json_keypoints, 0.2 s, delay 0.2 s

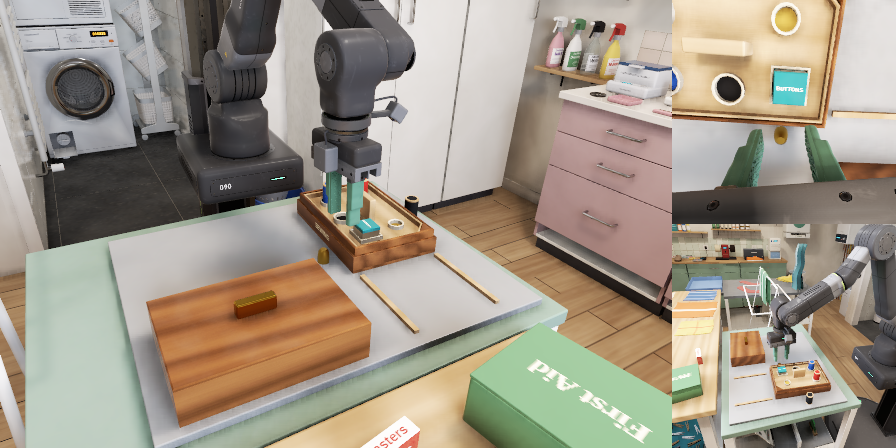R 611 11 96, 0 0 -100, 99 17 0, 38. Base. Camera 1202 -292 435, -79 39 -48, 43 90 2
{"arm": {"points": [611.6, 11.1, 216.4, 582.9, 6.5, 96.4, 640.0, 16.3, 96.4]}, "base": [0.0, 0.0, 0.000]}

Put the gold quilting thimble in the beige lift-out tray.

{"arm": {"points": [608.8, -20.6, 208.3, 583.7, -27.7, 88.3, 634.7, -13.8, 88.4]}, "base": [-0.1, 0.2, 0.000]}
